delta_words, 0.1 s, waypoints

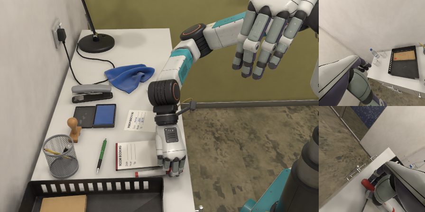R 37 708 584, -8 99 -7, 24 -5 -97, 14, tips 15 31 122, 24 61 122, 6 59 123, -8 29 71, -17 30 61. L 154 242 430, 0 100 0, 68 0 73, 93, tips 15 10 122, 21 -103 119, 4 -105 123, -13 -106 119, -28 -102 98. Camera 724, 0 63 78, 100 0 0

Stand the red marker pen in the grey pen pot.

R right 1 down 3 near 1 tipaway 0 close 14t501509497i500497499m500494498r500500498l501500498 L left 1 near 1
